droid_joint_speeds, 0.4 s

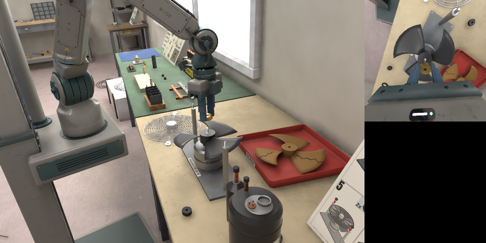R joints 79 26 44 114 -24 49 -131, 387 -300 187, 0 0 -100, 94 35 0, 29. Torso joints 513. Camera -35 -970 560, 40 80 -44, 87 -48 -8

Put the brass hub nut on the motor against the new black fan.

[0.00, 0.01, -0.01, 0.01, -0.01, -0.01, 0.00, 0.84, 0.000]
